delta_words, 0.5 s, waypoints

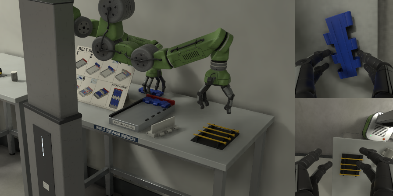R 265 565 1425, 0 100 0, -89 0 46, 87, tips 18 -59 147, 18 44 146, -18 38 146, -18 -37 147. L 45 777 2181, 0 100 0, 73 0 68, 60, tips 18 38 147, 18 -38 147, -18 -45 147, -18 59 147. Base. Camera 795, 0 35 94, 100 -1 0

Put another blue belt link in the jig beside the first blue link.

R right 0 close 1t500500500i500500499m500500500r500500500 L right 0 close 42t500485500i500521502m500500500r500500500 B500500500
